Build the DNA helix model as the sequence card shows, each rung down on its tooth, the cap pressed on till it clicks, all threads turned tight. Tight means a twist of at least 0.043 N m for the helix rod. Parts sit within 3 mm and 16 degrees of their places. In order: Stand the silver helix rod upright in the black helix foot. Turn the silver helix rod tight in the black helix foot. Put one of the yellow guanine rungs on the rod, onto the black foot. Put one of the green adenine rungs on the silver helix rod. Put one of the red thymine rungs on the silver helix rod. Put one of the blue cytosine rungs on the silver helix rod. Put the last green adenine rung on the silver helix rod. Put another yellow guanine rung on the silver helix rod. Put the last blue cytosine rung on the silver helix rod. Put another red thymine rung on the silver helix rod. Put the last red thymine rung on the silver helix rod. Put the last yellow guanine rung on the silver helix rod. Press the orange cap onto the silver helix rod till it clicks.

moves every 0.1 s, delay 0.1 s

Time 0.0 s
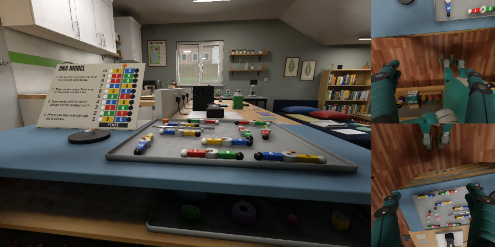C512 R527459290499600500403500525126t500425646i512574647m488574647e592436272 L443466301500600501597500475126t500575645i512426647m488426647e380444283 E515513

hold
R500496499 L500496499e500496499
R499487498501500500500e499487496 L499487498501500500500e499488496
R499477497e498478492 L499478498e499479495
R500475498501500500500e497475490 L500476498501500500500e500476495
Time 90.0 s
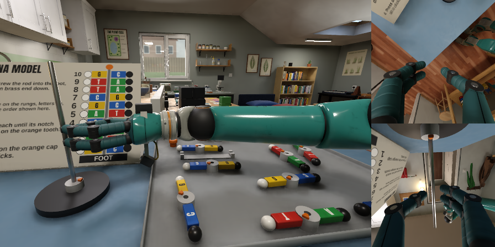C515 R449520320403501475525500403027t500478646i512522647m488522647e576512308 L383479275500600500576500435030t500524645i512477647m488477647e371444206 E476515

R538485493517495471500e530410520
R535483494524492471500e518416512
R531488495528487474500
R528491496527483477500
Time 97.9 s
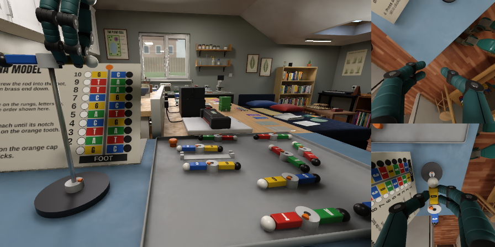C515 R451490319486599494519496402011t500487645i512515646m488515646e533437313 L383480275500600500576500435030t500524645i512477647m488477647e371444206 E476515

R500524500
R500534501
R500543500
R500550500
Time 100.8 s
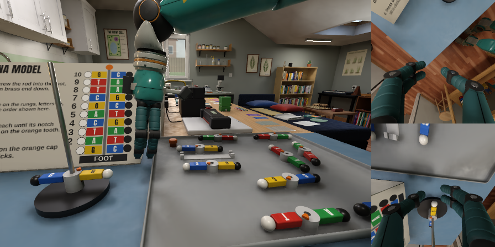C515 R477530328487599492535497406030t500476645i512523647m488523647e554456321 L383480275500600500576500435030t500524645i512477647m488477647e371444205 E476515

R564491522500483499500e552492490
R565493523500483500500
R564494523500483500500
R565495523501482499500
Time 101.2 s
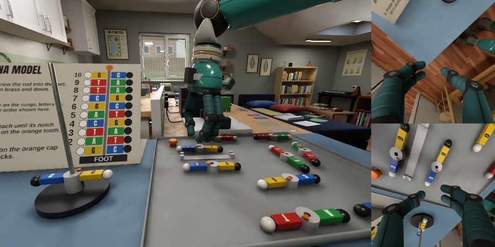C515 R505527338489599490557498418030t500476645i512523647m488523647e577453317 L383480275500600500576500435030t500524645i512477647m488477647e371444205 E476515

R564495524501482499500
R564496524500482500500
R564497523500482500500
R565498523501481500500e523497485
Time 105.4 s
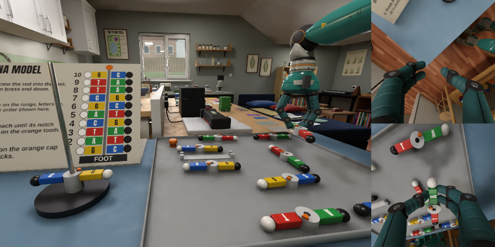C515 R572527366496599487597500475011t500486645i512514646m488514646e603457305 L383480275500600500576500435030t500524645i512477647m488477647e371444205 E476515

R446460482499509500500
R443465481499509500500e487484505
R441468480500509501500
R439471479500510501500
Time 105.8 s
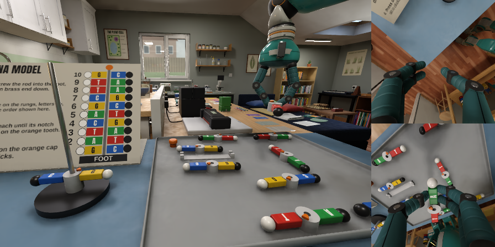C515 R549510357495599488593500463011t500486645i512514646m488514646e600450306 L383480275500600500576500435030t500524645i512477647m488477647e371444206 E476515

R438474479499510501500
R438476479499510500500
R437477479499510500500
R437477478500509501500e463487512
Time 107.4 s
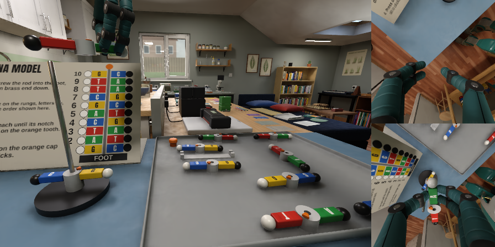C515 R462484326491599490572500430011t500486645i512514646m488514646e540436314 L383479275500600500576500435030t500524645i512477647m488477647e371444206 E476515

hold
R498500500
R490500499
R481500498499500499500
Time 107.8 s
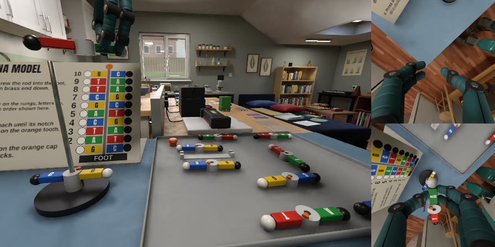C515 R461484326490599490572500430011t500486645i512514646m488514646e540436315 L383479275500600500576500435030t500524645i512477647m488477647e371444206 E476515

R475501497498500498500
R473501497498500498500
R479501498
R486501498499500499500
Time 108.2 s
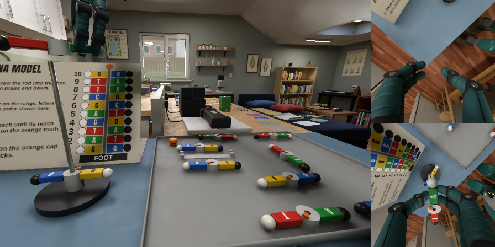C515 R451484325492599487572497430011t500486645i512514646m488514646e528437312 L383479275500600500576500435030t500524645i512477647m488477647e371444206 E476515

R494503499
R497506500
R500509501
R500511500
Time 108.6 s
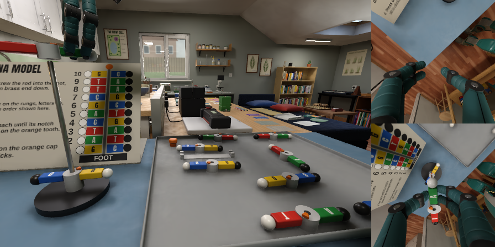C515 R448486325493599487572496430011t500486645i512514646m488514646e523439310 L383479275500600500576500435030t500524645i512477647m488477647e371444206 E476515

R500508500
R500503500
hold
hold
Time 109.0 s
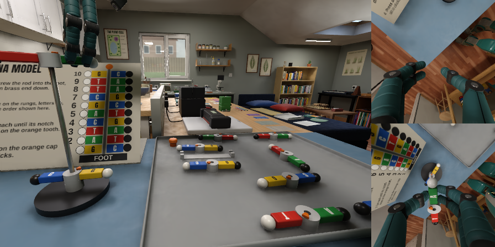C515 R448489325493599487572496430011t500486645i512514646m488514646e524440311 L383479275500600500576500435030t500524645i512477647m488477647e371444206 E476515

R500502500
R500506500
R500513500
R500520500
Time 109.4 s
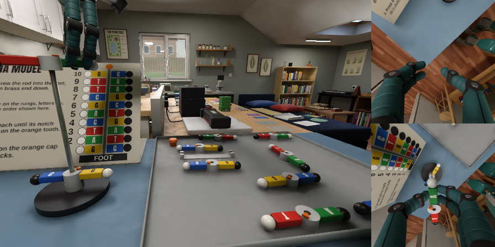C515 R448491325493599487572496430011t500486645i512514646m488514646e524440311 L383479275500600500576500435030t500524645i512477647m488477647e371444206 E476515

R500529500
R500539500
R500546500
R500550500
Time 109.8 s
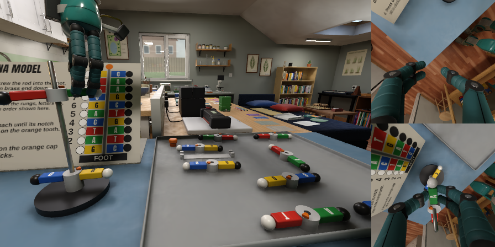C515 R448505325493599487572496430011t500486645i512514646m488514646e525446314 L383479275500600500576500435030t500524645i512477647m488477647e371444206 E476515

R500550500
R500548500
R500541500
R500533500500499500500
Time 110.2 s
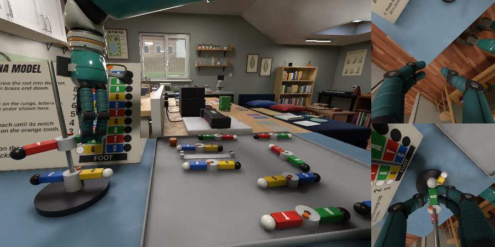C515 R448526324493599486572495430011t500486645i512514646m488514646e525457316 L383479275500600500576500435030t500524645i512477647m488477647e371444206 E476515

R500524500
R501516500
R500509500
hold
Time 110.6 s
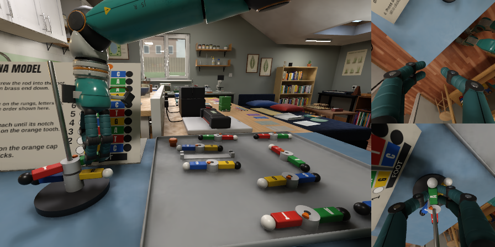C515 R448535324493599486572495431011t500486645i512514646m488514646e524463316 L383479275500600500576500435030t500524645i512477647m488477647e371444206 E476515

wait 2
Rt500512495i500490496m500490496
R500499500t500501500i500499500m500499500
R500498500t500499500i500501500m500501500
R500498500t500497500i500503500m500503500
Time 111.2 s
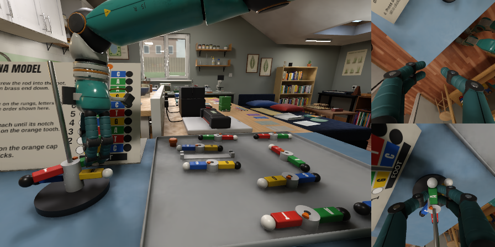C515 R448535325493599486572495431013t500484645i512515647m488515647e524463316 L383479275500600500576500435030t500524645i512477647m488477647e371444206 E476515

R500498500t500497500i500504500m500504500
R501498501t500493500i500507500m500507500
R504495503
R510490505500497500500
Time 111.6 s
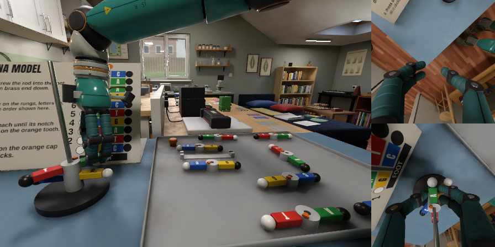C515 R448534325493599486572495431023t500479645i512520647m488520647e524463316 L383479275500600500576500435030t500524645i512477647m488477647e371444206 E476515

R522484507500490500500
R535480506500481500500i500501500
R547480499500469500500
R553483491500459500500
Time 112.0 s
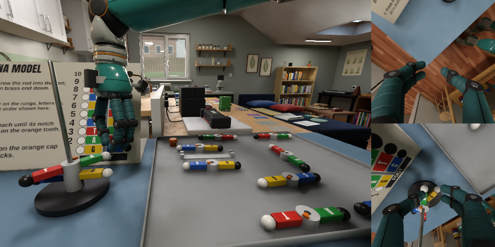C515 R460527327496599486585496447029t500476645i512523647m488523647e533459319 L383479275500600500576500435030t500524645i512477647m488477647e371444206 E476515

R554489485500455500500
R552493481500454500500
R550495479499454500500e540492499
R548497478499454500500e538491496
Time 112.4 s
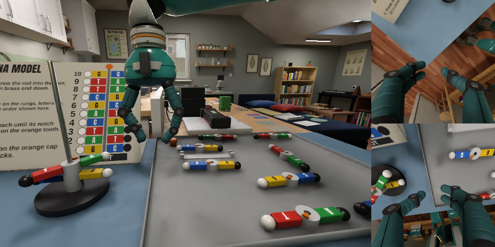C515 R483522321504599487599498511029t500476645i512523647m488523647e553455321 L383479275500600500576500435030t500524645i512477647m488477647e371444206 E476515

R548499476499453500500
R547501476499454500500
R547503476499454499500
R547504476499454500500
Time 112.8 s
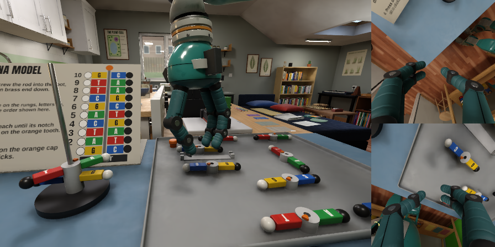C515 R504523311511599492569498572029t500476645i512523647m488523647e570453319 L383480275500600500576500435030t500524645i512477647m488477647e371444205 E476515

R547508476498454500500
R546513477498455499500
R539521480499461499500e531502487
R531526484499470500500
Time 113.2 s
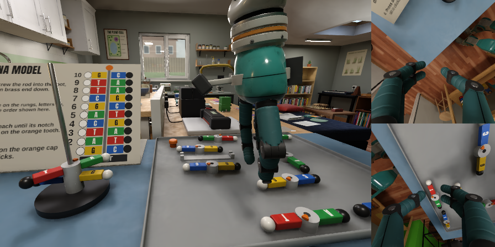C515 R524527302514599499510499600029t500476645i512523647m488523647e587454314 L383480275500600500576500435030t500524645i512477647m488477647e371444205 E476515

R518523491499482500500
R507518496499493499500
R501509499
R500503500500500500500
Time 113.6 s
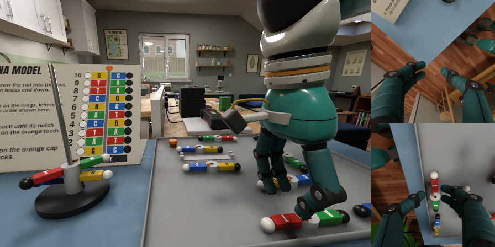C515 R531537298514599502487500599029t500476645i512523647m488523647e593457311 L383480275500600500576500435030t500524645i512477647m488477647e371444205 E476515

hold
hold
R500503501i500499500m500499500
R500508501t500504499i500497499m500497499
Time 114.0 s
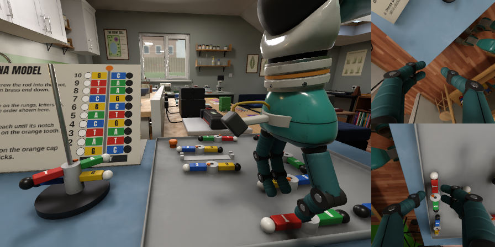C515 R531537298514599502487500599029t500476645i512523647m488523647e593458311 L383480275500600500576500435030t500524645i512477647m488477647e371444205 E476515

R501514501t500502500i500498500m500498500
R502518502t500504499i500496499m500496499
R501517503t500499500i500501500m500501500
R500513503t500500501i500500501m500500501
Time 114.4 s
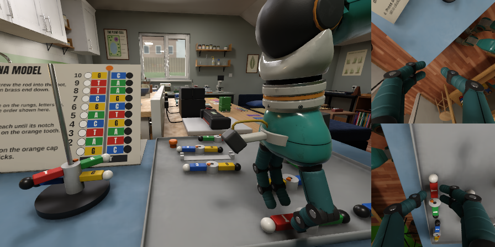C515 R531543299514599501487500599023t500479645i512520646m488520646e593461312 L383480275500600500576500435030t500524645i512477647m488477647e371444205 E476515

R500509502t500499501i500501501m500501501
R500506502
R500504501
hold
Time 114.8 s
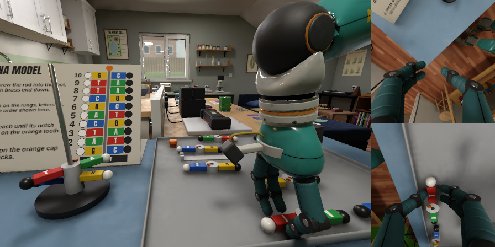C515 R531547300514599502487500599024t500480645i512521647m488521647e592463312 L383480275500600500576500435030t500524645i512477647m488477647e371444205 E476515

Rt500498501
hold
Rt500503501i500495500m500495500
Rt500504500i500494499m500494499
Rt500505500i500494499m500494499
Rt500506500i500494500m500494500
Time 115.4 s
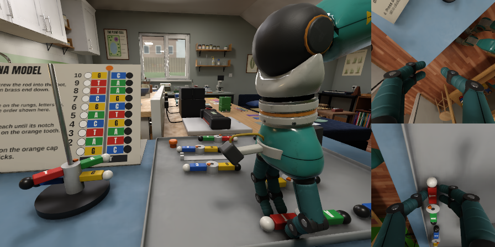C515 R531547300514599501487500599019t500482646i512518647m488518647e592464312 L383480275500600500576500435030t500524645i512477647m488477647e371444205 E476515

Rt500501500i500499500m500495500
Rt500504498i500497499m500497499
Rt500514493i500490495m500491495
Rt500523488i500483492m500485492
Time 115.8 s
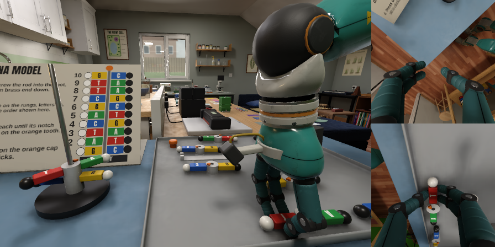C515 R531547300514599502487500599014t500484646i512516647m488514647e592464312 L383480275500600500576500435030t500524645i512477647m488477647e371444205 E476515

R500499500t500525487i500481492m500482492
R500493500
R499485500501501500500
R496472502501504500500t500523488
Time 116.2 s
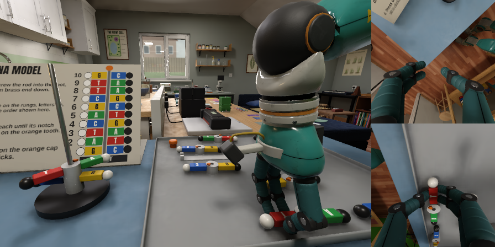C515 R531546300514599502487500599011t500486645i512514646m488514646e593463312 L383480275500600500576500435030t500524645i512477647m488477647e371444205 E476515

R490460505500508500500m500482492
R481451509500516500500e490476502
R472447513500523500500e481473505
R463447517499531500500
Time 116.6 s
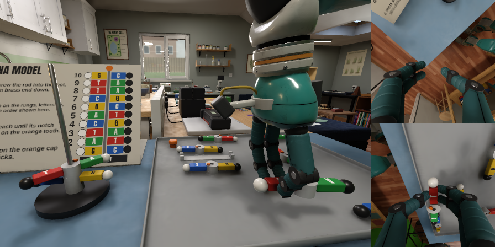C515 R527530302514599501500499600011t500486645i512514646m488514646e591455312 L383480275500600500576500435030t500524645i512477647m488477647e371444205 E476515

R458451521499536500500
R454457523500540500500
R451461524501542500500
R448464525500544500500e456485506
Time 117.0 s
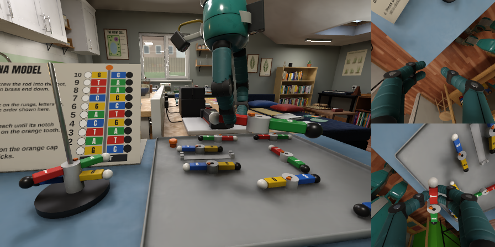C515 R509508310512599493550500587011t500486645i512514646m488514646e577446316 L383480275500600500576500435030t500524645i512477647m488477647e371444206 E476515

R447467526500544501500e454484503
R446469526501542501500e453485500
R446472526501540500500e450488497
R445475527501537500500e445490494
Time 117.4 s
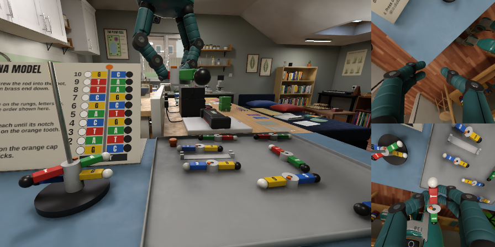C515 R486493320505599487592500539011t500486645i512514646m488514646e557440317 L383480275500600500576500435030t500524645i512477647m488477647e371444206 E476515

R444479528501532501500
R450488525501523501500
R457492521501516501500
R470498515501508500500
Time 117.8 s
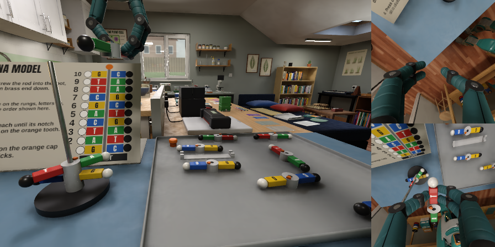C515 R463484331499599486600500494011t500486644i512514646m488514646e533437313 L383479275500600500576500435030t500524645i512477647m488477647e371444206 E476515

R483501510501503500500
R492501506
hold
hold
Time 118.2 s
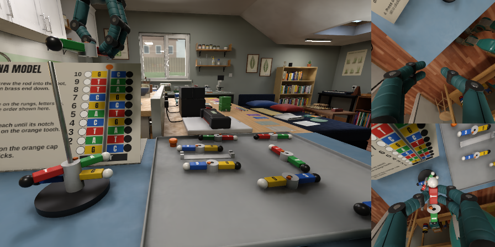C515 R453484335498599486599500486011t500486644i512514646m488514646e520440309 L383479275500600500576500435030t500524645i512477647m488477647e371444206 E476515

hold
R493501494500499500500
R485502488500498499500
R479502483499498498500
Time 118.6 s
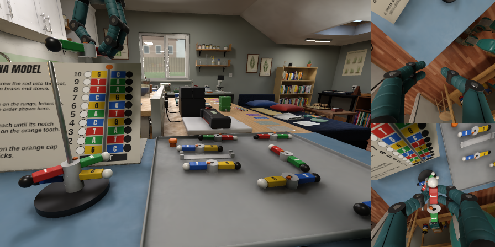C515 R452484335498599486599500486011t500486644i512514646m488514646e519440308 L383479275500600500576500435030t500524645i512477647m488477647e371444206 E476515

R478502482499498497500
R482502486
R489502491500499499500
R495503496
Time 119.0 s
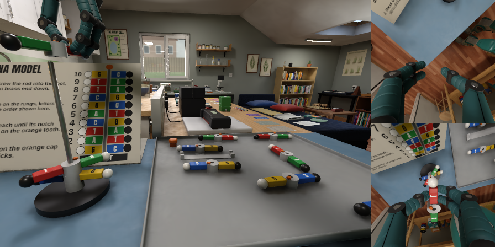C515 R444485328502599485599497489011t500486644i512514646m488514646e509441303 L383479275500600500576500435030t500524645i512477647m488477647e371444206 E476515

R499506499t500522489i500481491
R500510500
R500511500
R500508501
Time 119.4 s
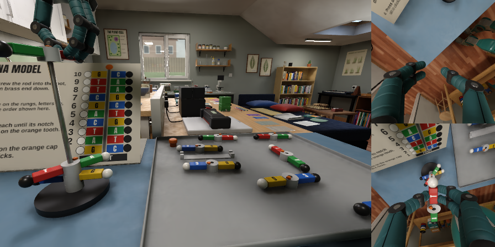C515 R443487327502599485599496490011t500486645i512514646m488514646e508442303 L383479275500600500576500435030t500524645i512477647m488477647e371444206 E476515

hold
hold
hold
R500502500t500523488i500482492
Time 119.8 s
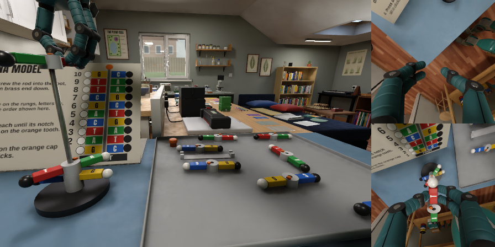C515 R443489327502599485599496489011t500486645i512514646m488514646e508443303 L383479275500600500576500435030t500524645i512477647m488477647e371444206 E476515

R500506500
R500515500
R500524500
R500536500
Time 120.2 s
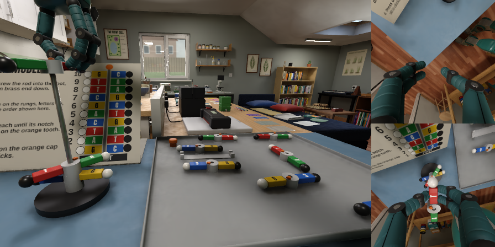C515 R443492327502599486599496489011t500486645i512514646m488514646e509444304 L383479275500600500576500435030t500524645i512477647m488477647e371444206 E476515

R500545500
R501551500
R501552500
R500548500
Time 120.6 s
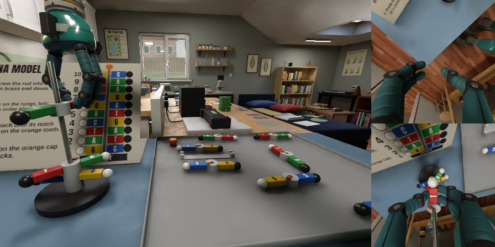C515 R443511327502599485599496489011t500486645i512514646m488514646e512453308 L383479275500600500576500435030t500524645i512477647m488477647e371444206 E476515

R500540500
R500529500
R500519500500500499500
R500509500
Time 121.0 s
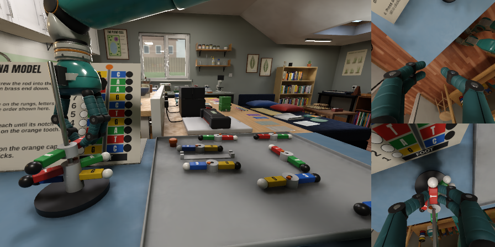C515 R443528327502599485599496489011t500486645i512514646m488514646e512462310 L383479275500600500576500435030t500524645i512477647m488477647e371444206 E476515

hold
R500501500
R500500500
hold
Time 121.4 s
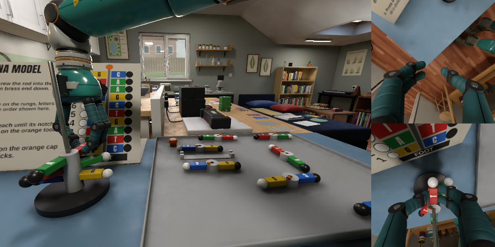C515 R443531327503599485599496489011t500486645i512514646m488514646e511464309 L383479275500600500576500435030t500524645i512477647m488477647e371444206 E476515

Rt500512495i500491497m500491497
R500499500t500499500i500499500m500499500
R500498500t500498500i500501500m500501500
Rt500498500i500503500m500503500
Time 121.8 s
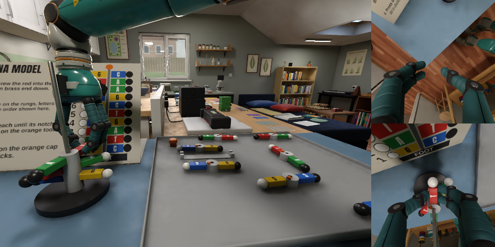C515 R443531327503599485599496489013t500484645i512515646m488515646e511463309 L383479275500600500576500435030t500524645i512477647m488477647e371444206 E476515

R500499500t500497500i500504500m500504500
R500499500t500494500i500507500m500506500
R501496502t500494500i500505500m500506500
R502493506t500495500
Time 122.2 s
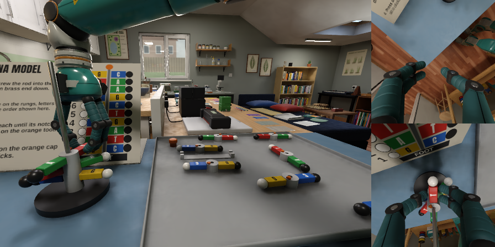C515 R443530327503599485599496489023t500480645i512520646m488519646e511463309 L383479275500600500576500435030t500524645i512477647m488477647e371444206 E476515

R507489512500503500500
R516484518500507500500i500501500
R531481521500515501500
R546483520500523501500
